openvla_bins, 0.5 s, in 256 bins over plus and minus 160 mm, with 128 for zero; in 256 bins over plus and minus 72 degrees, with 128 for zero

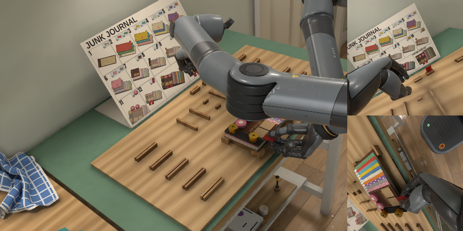R 269 60 1066, -89 0 46, 31 73 61, 8, tips 17 35 123, 25 59 125, 6 59 125, -13 41 62. L 72 -137 1233, 26 68 69, 73 33 -60, 20, tips 16 -29 124, 25 -65 125, 6 -66 124, -13 -40 67. Base. Camera 1581, -14 -78 -61

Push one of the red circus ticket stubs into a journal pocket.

131 128 126 128 128 128 24 128 128 128 128 128 128 128 128 128 128 128 130 128 128 128 128 128 128 54 128 128 128 128 128 128 128 128 128 128 128 128 128 128 128
